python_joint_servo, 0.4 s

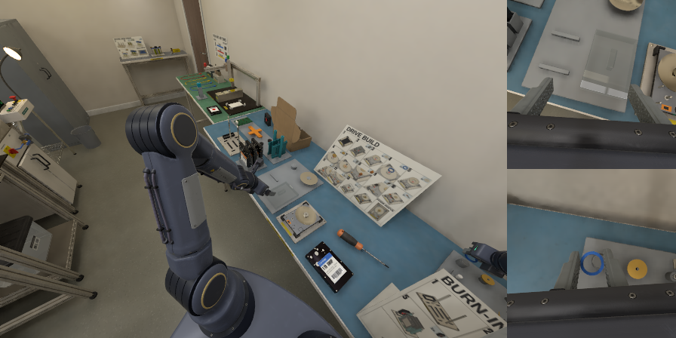R joints 25 45 -18 72 28 22 133, 606 -552 85, 55 -14 -82, -25 -97 0, 31. L joints 0 23 -15 125 122 10 24, 491 234 126, 61 -20 -76, -31 -95 0, 101. Torso joints 579. Camera 44 38 735, 61 34 -71, 49 -87 0
right.servo_j([0.440, 0.784, -0.315, 1.253, 0.484, 0.389, 2.324])
right.gripper.move(0.031)
left.servo_j([-0.007, 0.397, -0.258, 2.176, 2.137, 0.173, 0.420])
left.gripper.move(0.101)
torso.move(0.579)

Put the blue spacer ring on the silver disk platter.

right.servo_j([0.285, 0.633, -0.321, 1.518, 0.459, 0.304, 2.300])
right.gripper.move(0.021)
